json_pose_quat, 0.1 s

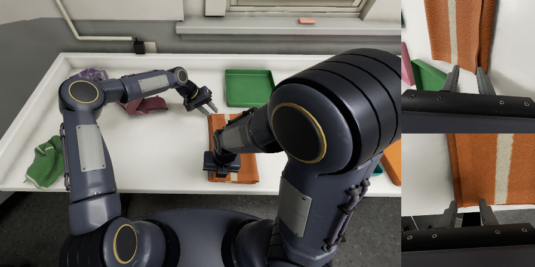R 298 -57 46, 0 7 -100, -4 -100 -7, 40. L 578 -45 54, -2 -61 -79, 3 79 -61, 32. Base. Head 0 56. Camera 44 1 681, 56 0 -83, 0 -100 0
{"right": {"position": [0.298, -0.057, 0.046], "rotation": [0.034, -0.999, 0.022, -0.001], "gripper": 0.040}, "left": {"position": [0.578, -0.045, 0.054], "rotation": [0.006, -0.017, -0.947, 0.320], "gripper": 0.032}, "base": [0.000, 0.000, 0.000], "head": [0.001, 0.979]}

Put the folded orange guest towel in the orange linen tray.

{"right": {"position": [0.298, -0.057, 0.047]}, "left": {"position": [0.578, -0.043, 0.055], "rotation": [0.006, -0.022, -0.964, 0.266], "gripper": 0.039}, "head": [0.000, 0.979]}
